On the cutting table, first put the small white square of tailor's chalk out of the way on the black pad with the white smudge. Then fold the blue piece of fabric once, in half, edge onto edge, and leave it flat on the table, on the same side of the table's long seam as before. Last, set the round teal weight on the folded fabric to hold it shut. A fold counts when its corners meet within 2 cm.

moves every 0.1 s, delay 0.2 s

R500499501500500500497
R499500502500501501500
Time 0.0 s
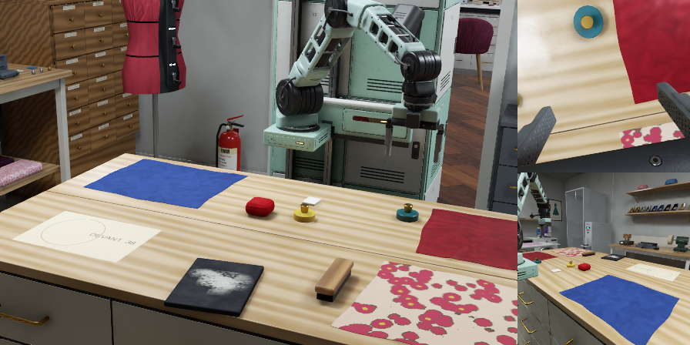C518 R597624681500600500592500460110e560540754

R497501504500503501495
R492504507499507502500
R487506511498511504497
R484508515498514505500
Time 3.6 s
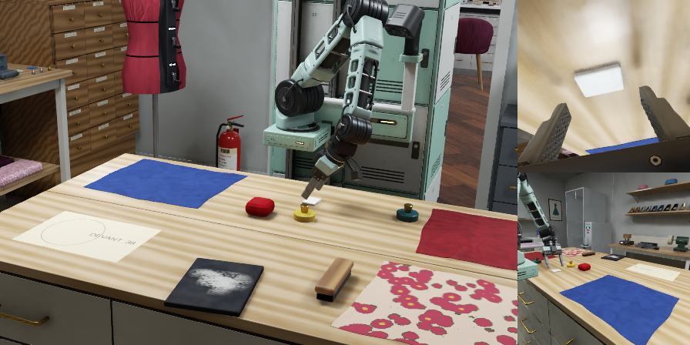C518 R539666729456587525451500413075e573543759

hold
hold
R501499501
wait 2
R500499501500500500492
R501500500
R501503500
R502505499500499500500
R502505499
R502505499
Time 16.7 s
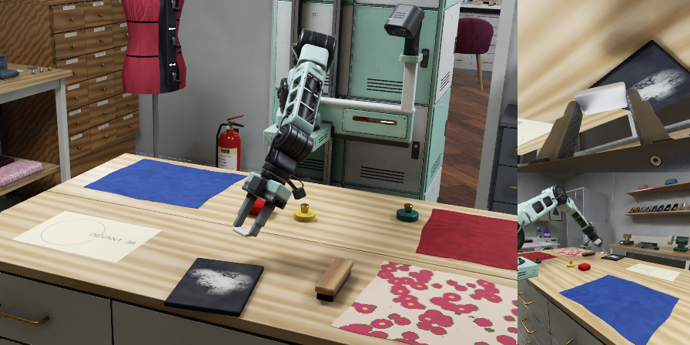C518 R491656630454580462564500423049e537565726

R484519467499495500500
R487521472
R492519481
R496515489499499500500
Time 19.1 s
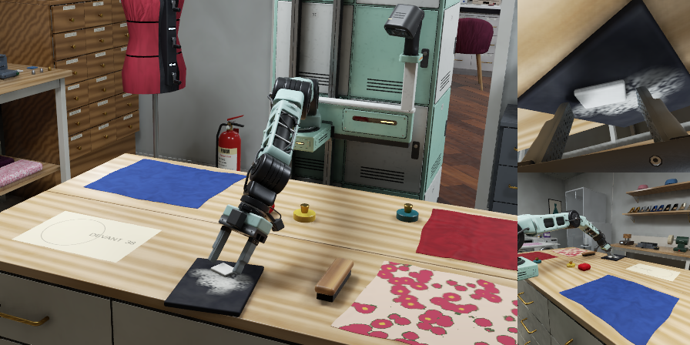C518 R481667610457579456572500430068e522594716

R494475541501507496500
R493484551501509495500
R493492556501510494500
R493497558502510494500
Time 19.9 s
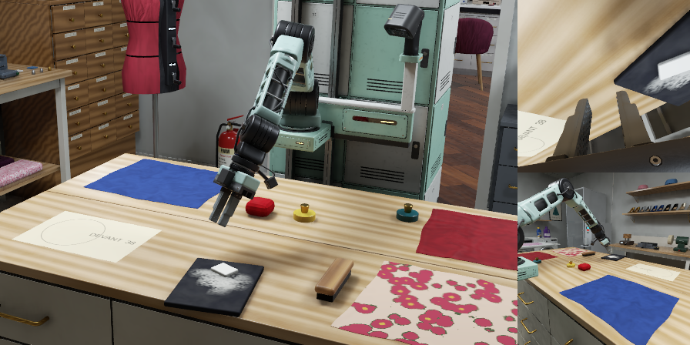C518 R475655644459585466555494417028e523558732

R492500559502510494500
R492500559502510494500
R492499559501510493500
R493499559501510493500
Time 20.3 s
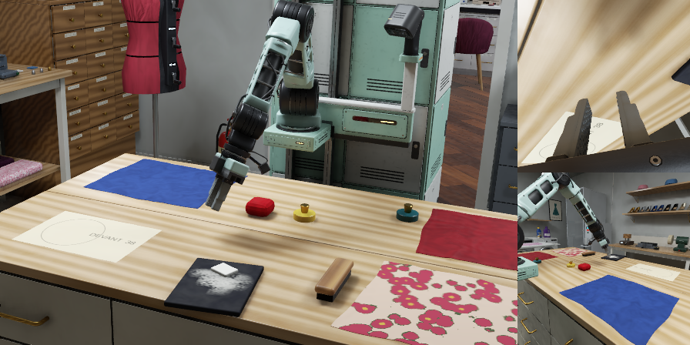C518 R471655669462589474542491410028e522547742

R493499558502510494500e487481528
R492499558502511494500
R492499559501511494500
R493499559501510494500
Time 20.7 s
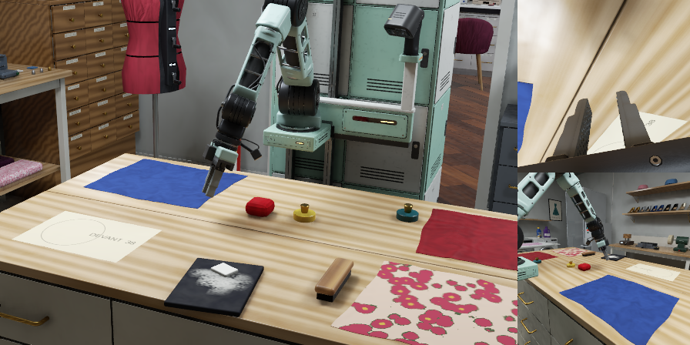C518 R467655693467592480527489404028e517538753

R493499559502510494500
R493499558502510494500
R493499557501510494500
R493499558501510494500
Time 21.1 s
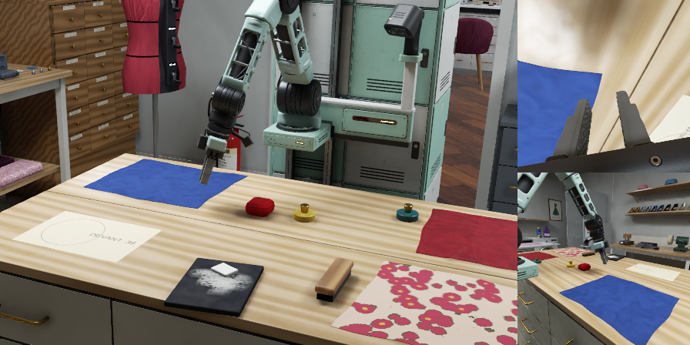C518 R463655717473595487512490401028e512531765

R493499559501510493500
R494499559502510493500
R493499558502511494500
R494499557501511494500
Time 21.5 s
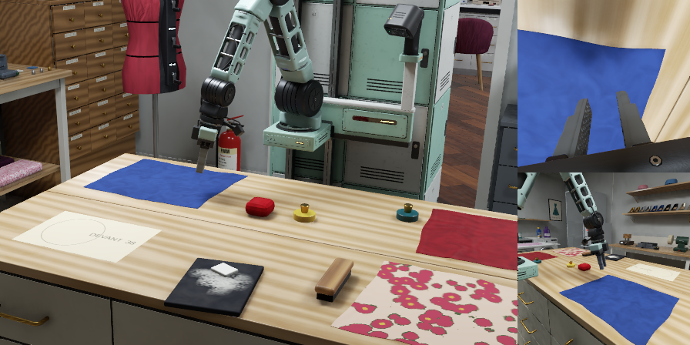C518 R459655741480598492496491400028e507527778

R493499558501510494500
R493499558501510494500
R493500557501510494500
R494504554501510494500
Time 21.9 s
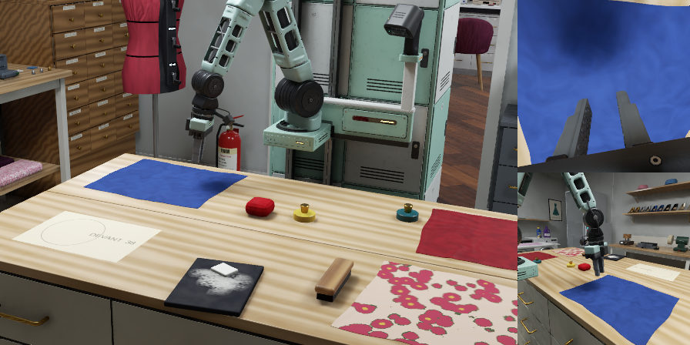C518 R455655765488599496481493402028e503525790

R495512550502509495500
R495519544502507496500
R496525535501506496500
R497524526501505497500
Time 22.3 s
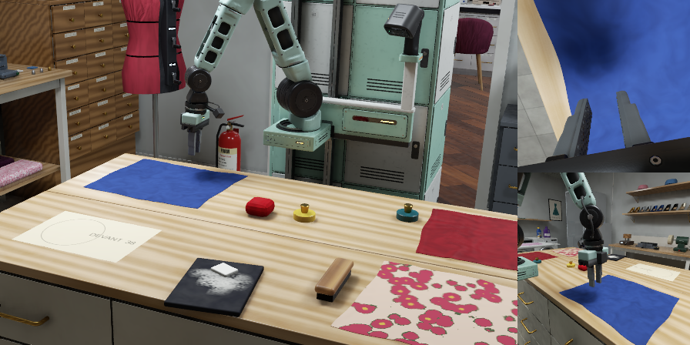C518 R451657787495600499467497406028e498526798

R499518517
R500509509500501500500
R501503504500501500500
hold
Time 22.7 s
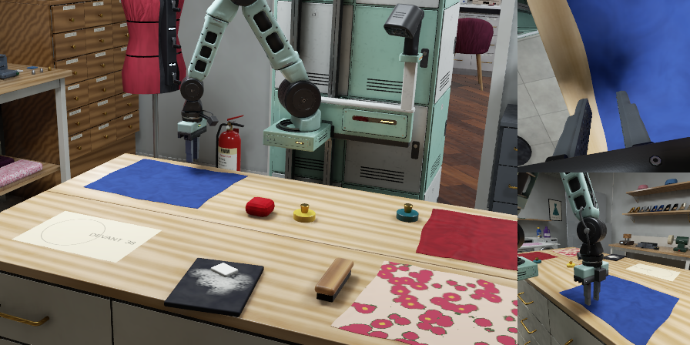C518 R449667799500600500461500408028e486531801

hold
hold
hold
hold
R500499499
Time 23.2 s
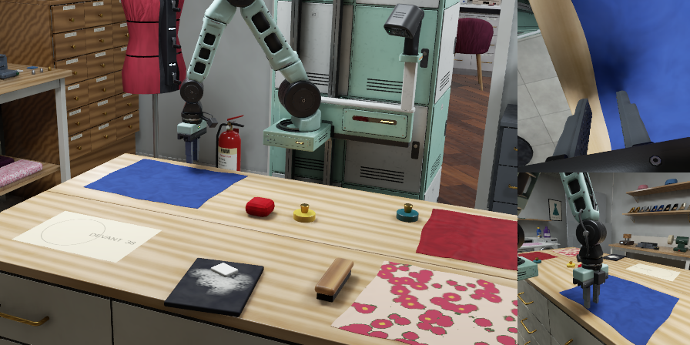C518 R449668800500600500460500408028e485532802

hold
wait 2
R502504501
R502509502
R502512502
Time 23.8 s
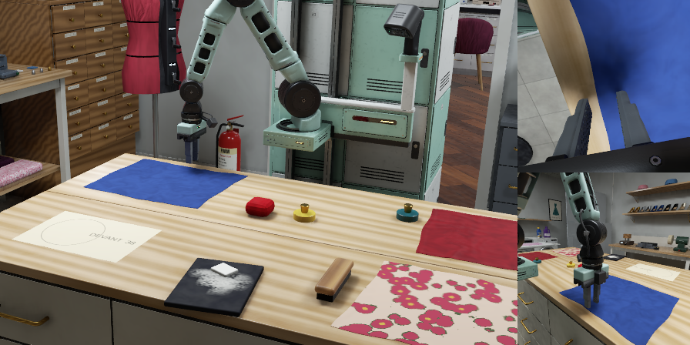C518 R449668799500600500460500408028e485532801

R502512502
R502509501
R502505500
R501502500
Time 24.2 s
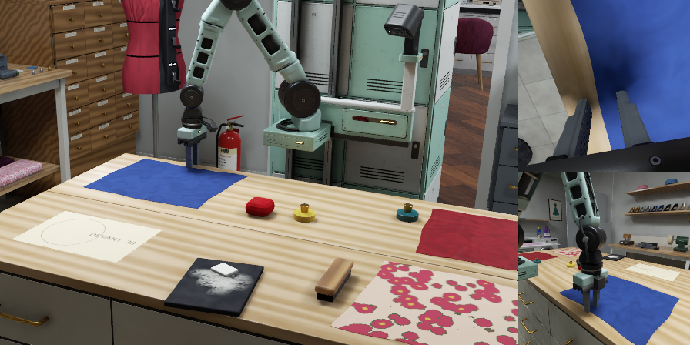C518 R449672800500600500460500408028e481534801

hold
R501501500500500500472
hold
hold
hold
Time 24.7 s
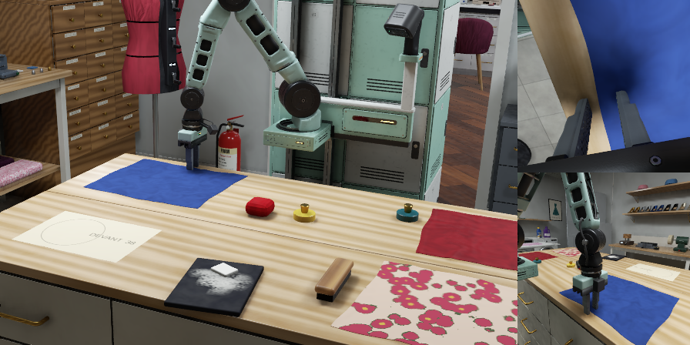C518 R449673800500600500460500408028e480535802

hold
hold
R502500501
R501496500
R500490498
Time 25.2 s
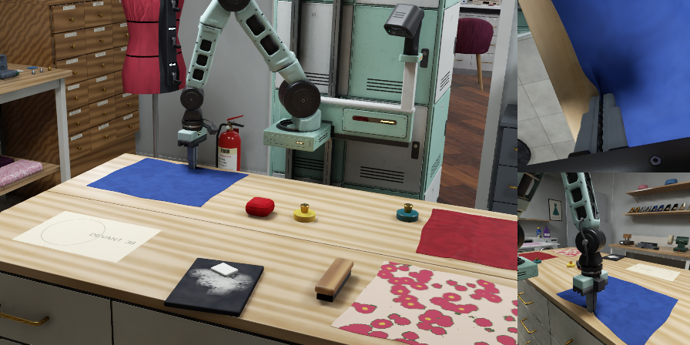C518 R449673800500600500460500408002e480535802

R498480495e516490501
R497474492
R497477493
R498484494
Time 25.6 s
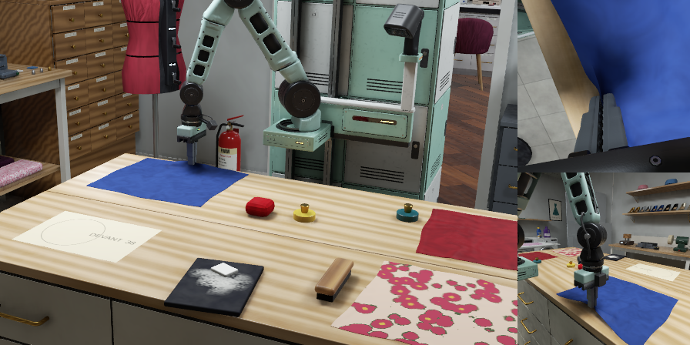C518 R449668798500600500460500408002e484533802

hold
R500497499
hold
hold
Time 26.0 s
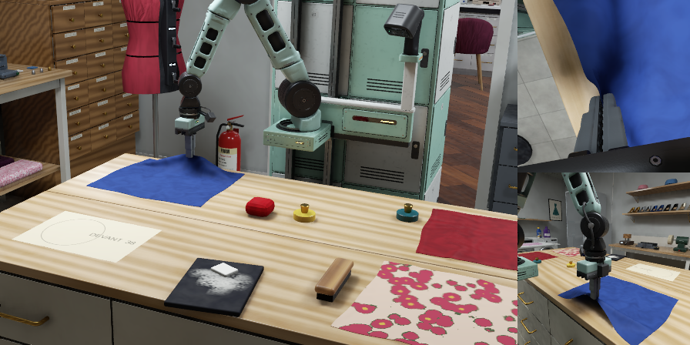C518 R448663796500600500460500408002e489529801

hold
R500493497
R498485493
R493472485
R490463479
R487458472
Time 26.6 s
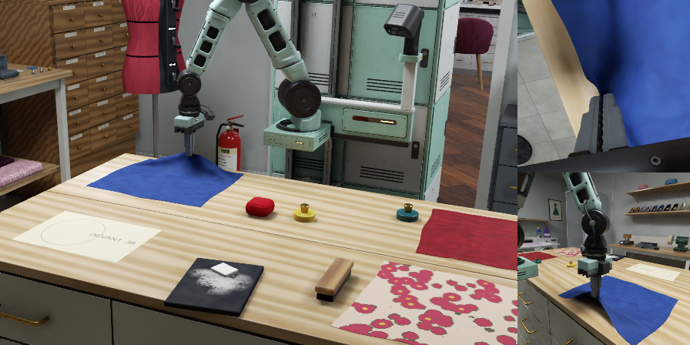C518 R447660795500600500460500408002e491528801

R485461468
R483467463
R481474459
R479487456
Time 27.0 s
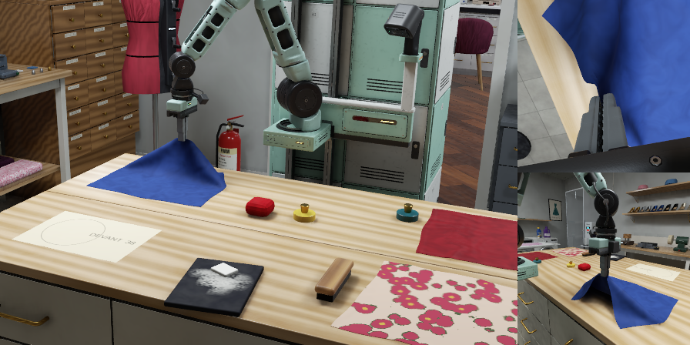C518 R442644784500600500460500408002e500525799

R478500456
R479515457
R481525460
R484534464
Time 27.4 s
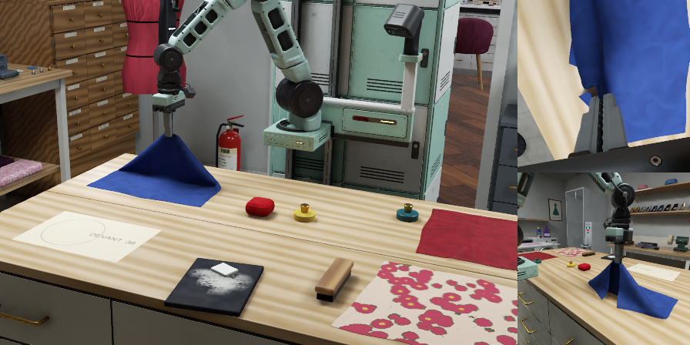C518 R433638766500600500460500408002e496528792

R485539468
R487543472e469529479
R489543476
R492540481
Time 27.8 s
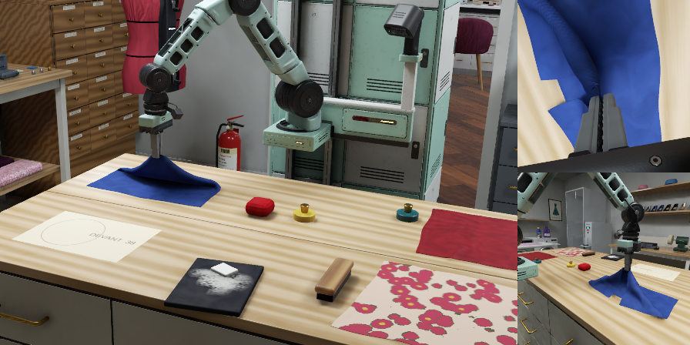C518 R426652750500600500460501408002e484537780

R494534486
R497522492
R499512497
R500504500
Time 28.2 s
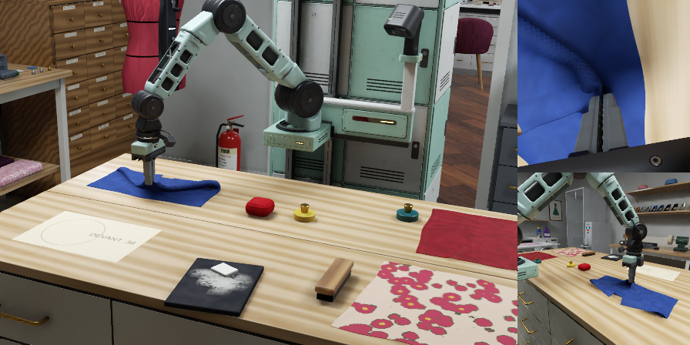C518 R422668741500600500460500408002e474549772

hold
hold
hold
hold
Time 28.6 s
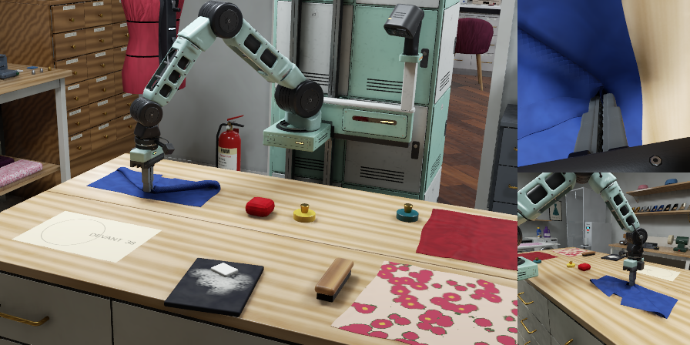C518 R422672740500600500460500408002e472551771

hold
hold
R501498501
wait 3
R502498500500500500518
hold
R501499501
R501499501
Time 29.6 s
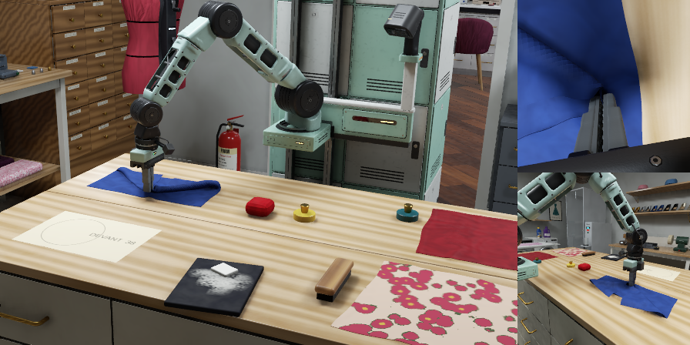C518 R422672740500600500460500408002e472551771

hold
hold
R500499498
R499499495
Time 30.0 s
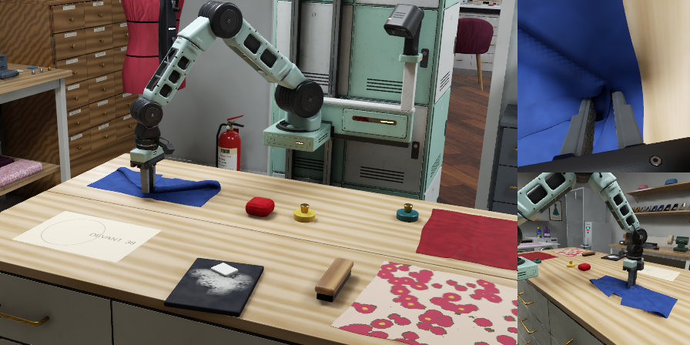C518 R422672741500600500460500408020e472551771

R498496493
R498492494
R499488496
R500486499
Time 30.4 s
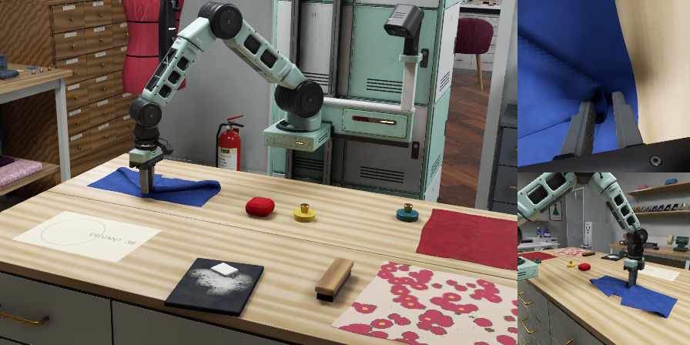C518 R421671739500600500460500408020e472552770

R502484503500503500506
R502481508500507500500
R503480513500511500508
R504481518500515500500
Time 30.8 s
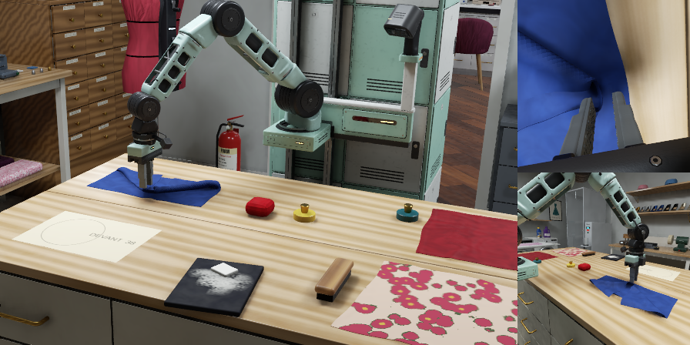C518 R421666738500600500459500409020e474549771

R505486520500517500500
R505490522500518500500
R504494522500518500500
R504497522500518500500
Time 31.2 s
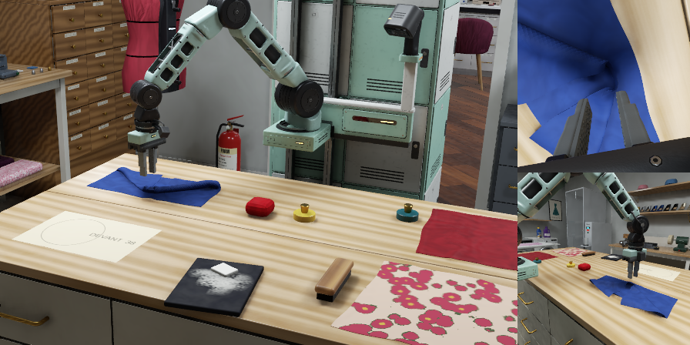C518 R422659745500600500442500419028e478544774

R505498521500519500500
R505498521500519500500
R505499521500518500500
R505499522500518500500
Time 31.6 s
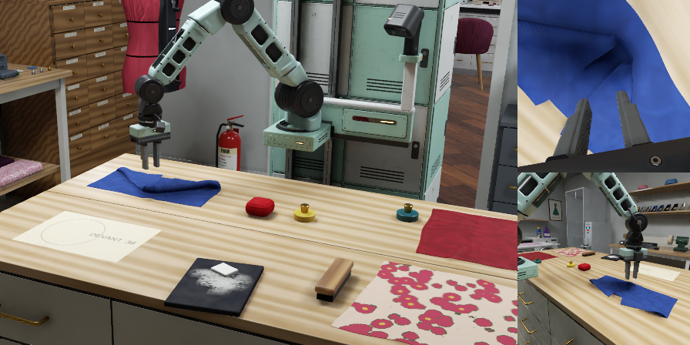C518 R423658753500600500422500437028e481541777

R505499522500518500500
R505499522500519500500
R504501521500519500500
R504504521501518500500
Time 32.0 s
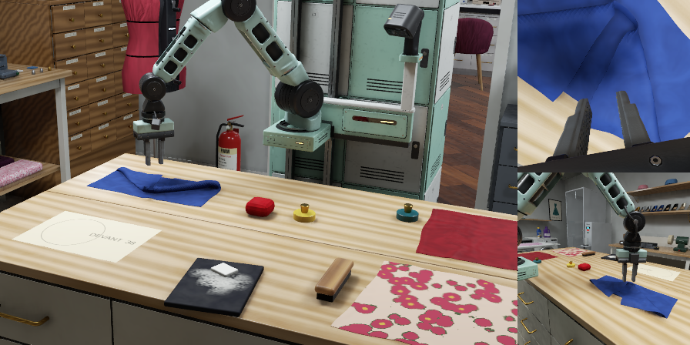C518 R424658762500600500408500460028e482539779

R504507522501518500500e497500505
R505511522500518500500
R505513521500518501500
R505513519500517500500
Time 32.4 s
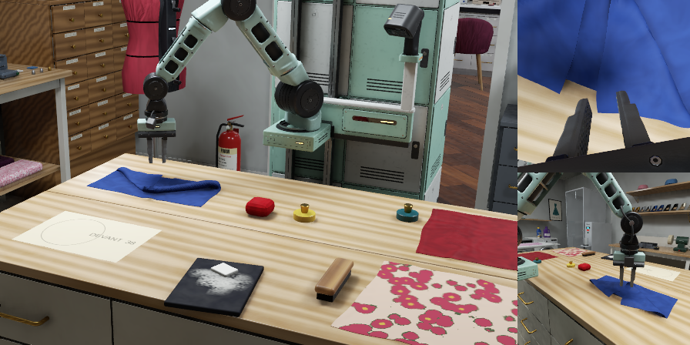C518 R425660771500600500401500486028e482538781

R504510515500513500500
R502507511500509500500
R502503506500505500500
hold
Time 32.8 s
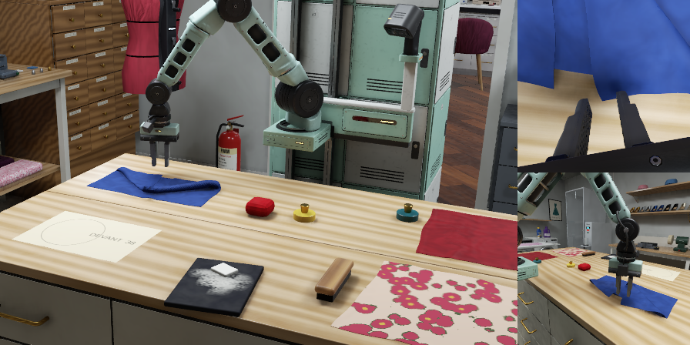C518 R426665779500600500400500509028e479540782

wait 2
R501499500
hold
R501500500
hold
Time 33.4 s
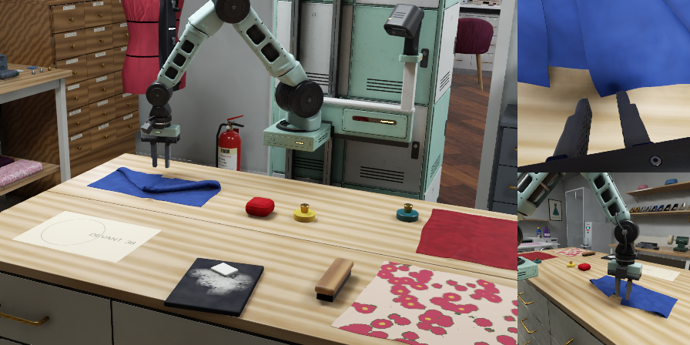C518 R426667780500600500401500514028e479540782

hold
hold
R501504499
R501509499
R501513499500501501500
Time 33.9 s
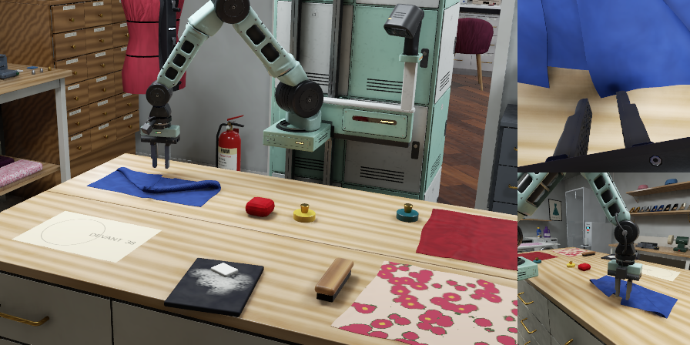C518 R426667780500600500401500514028e479540782

R502514500
R502511500
R501506500
hold
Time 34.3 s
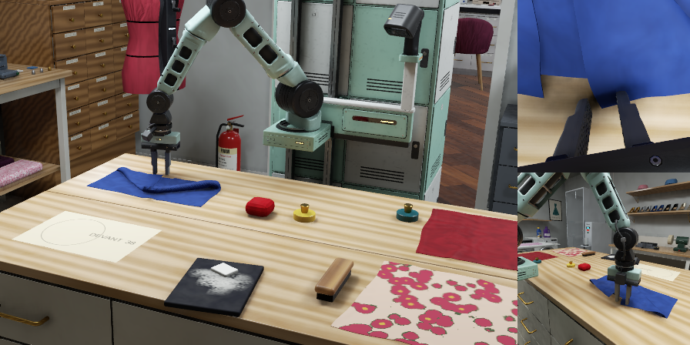C518 R426673780500600500401500515028e476543781

R501501500500500500472
hold
hold
hold
hold
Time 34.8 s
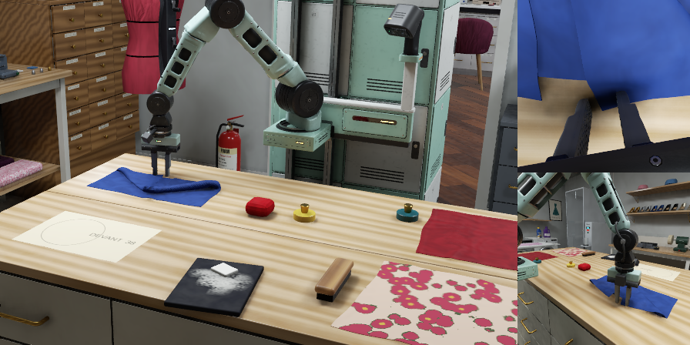C518 R426673780499600500401499515014e475544781

hold
R502500500
R501496500
R499491499
R494482497
R492477496
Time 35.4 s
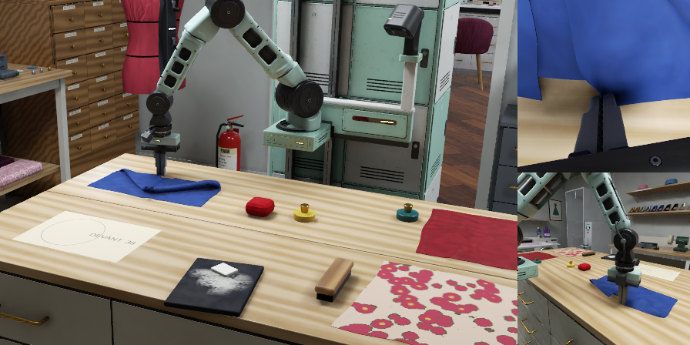C518 R426673780500600500401500515002e475544781

R492479496
R495486497
R497493499
R500497500
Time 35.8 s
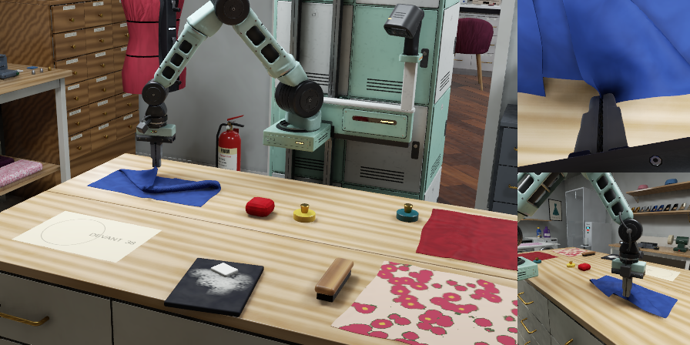C518 R423665778500600500401500515002e478541780

hold
hold
R500497499500497500500
R498494498500494500500
R493486496500489500500
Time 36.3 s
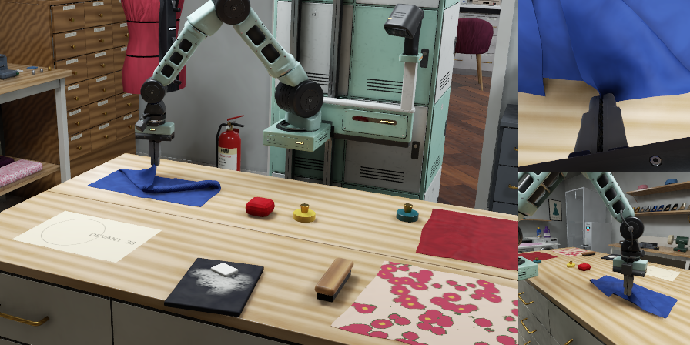C518 R422664778500600500401500514002e479541780

R487479494500486500500
R480474491500483500500
R475472488500482500500
R472474486500481500500
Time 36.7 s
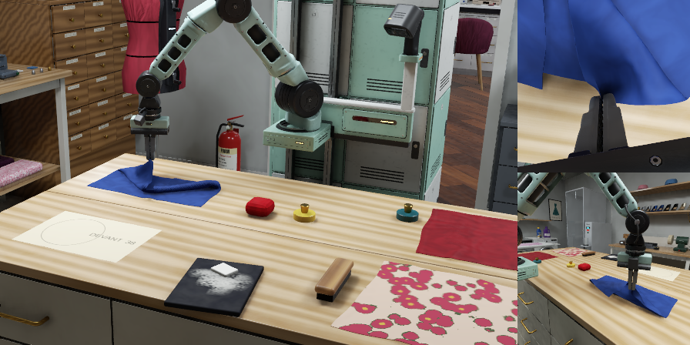C518 R418658775500600500400500498002e480540781

R471479485500481500500
R471486485500482500500
R470493485500482500500
R470501486500482501500
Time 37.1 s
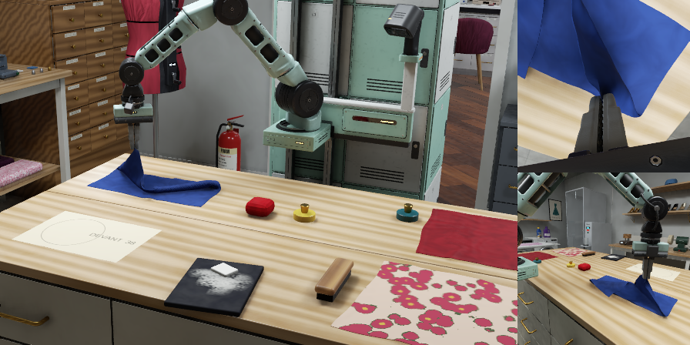C518 R406648769500600500404500471002e477542782

R471509486500481501500
R471517486500481501500
R470523485499482500500
R471530485499482500500
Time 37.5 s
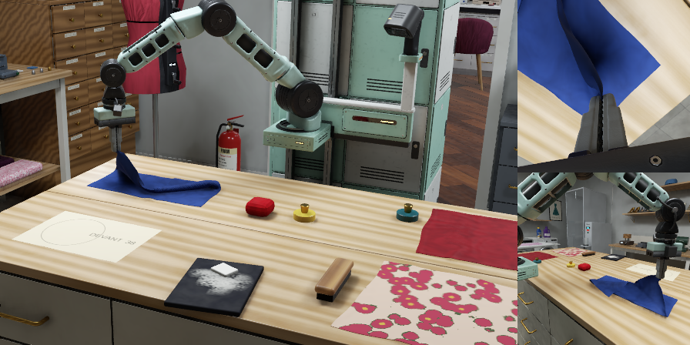C518 R394650763500600501415500447002e469550780

R473535487500483501500
R478535489500486501500
R483531491499489501500
R490522495499493501500
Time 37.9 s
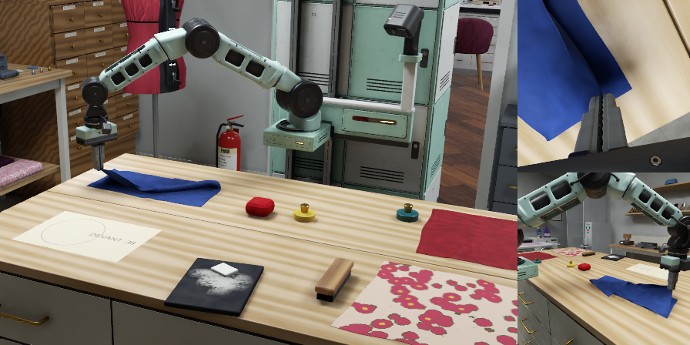C518 R382663756500600501431501427002e457566778

R495512498500496501500
R498504499
hold
hold
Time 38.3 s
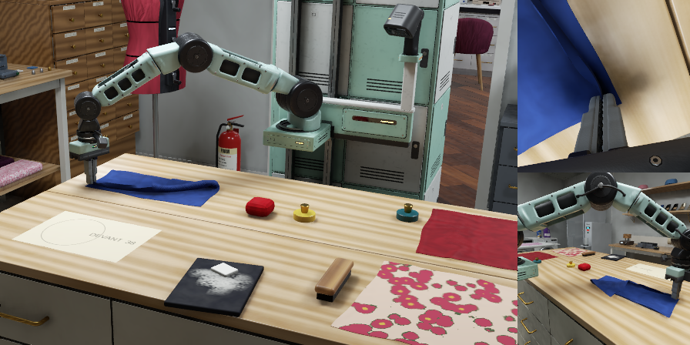C518 R377672754500600500438500421002e452576777

hold
hold
R502498501500500500518
hold
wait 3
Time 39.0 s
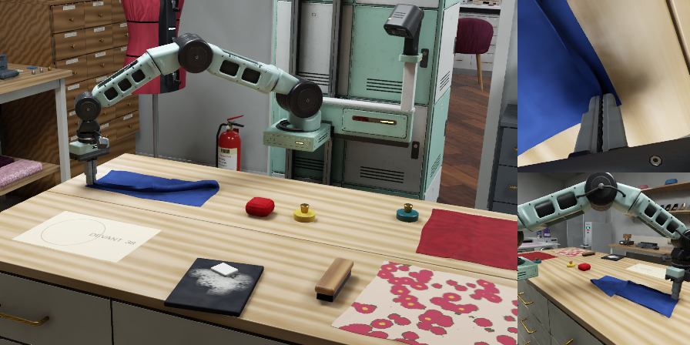C518 R378672754500600500438500422002e452576776

hold
R500499500
R497499496
R495500492
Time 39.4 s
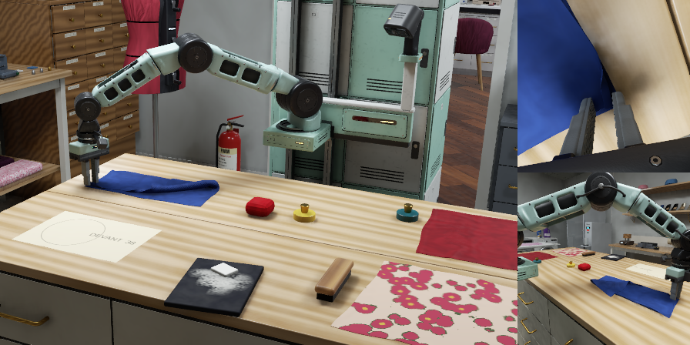C518 R378672754500600500438500421020e452576776

R493500490
R492500490
R494501493
R498504496
